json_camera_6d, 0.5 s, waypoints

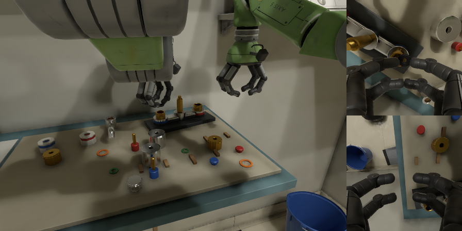R 197 -61 610, 3 91 40, -97 13 -21, 26, tips 19 -21 131, 18 21 131, -18 21 130, -18 -21 130. L -55 -33 671, 3 92 39, -55 34 -76, 15, tips 19 15 131, 18 -15 130, -18 -7 126, -18 7 126. Base. Camera 336, -3 -91 -41
{"right": {"position": [0.197, -0.061, 0.610], "rotation": [0.242, 0.386, -0.891, -0.970, 0.126, -0.208], "gripper": 0.026, "thumb": [0.019, -0.021, 0.131], "index": [0.018, 0.021, 0.131], "middle": [-0.018, 0.021, 0.130], "ring": [-0.018, -0.021, 0.130]}, "left": {"position": [-0.055, -0.033, 0.671], "rotation": [0.836, 0.194, -0.514, -0.549, 0.344, -0.762], "gripper": 0.015, "thumb": [0.019, 0.015, 0.131], "index": [0.018, -0.015, 0.130], "middle": [-0.018, -0.007, 0.126], "ring": [-0.018, 0.007, 0.126]}, "base": [0.000, 0.000, 0.000]}

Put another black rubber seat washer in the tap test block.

{"right": {"position": [0.197, -0.061, 0.610], "rotation": [0.242, 0.385, -0.891, -0.970, 0.126, -0.209], "gripper": 0.026, "thumb": [0.019, -0.022, 0.131], "index": [0.018, 0.022, 0.131], "middle": [-0.018, 0.021, 0.130], "ring": [-0.018, -0.021, 0.130]}, "left": {"position": [-0.059, -0.029, 0.693], "rotation": [0.811, 0.215, -0.544, -0.584, 0.340, -0.737], "gripper": 0.000, "thumb": [0.019, 0.009, 0.128], "index": [0.018, -0.006, 0.125], "middle": [-0.018, -0.008, 0.126], "ring": [-0.018, 0.008, 0.127]}, "base": [0.000, 0.000, 0.000]}
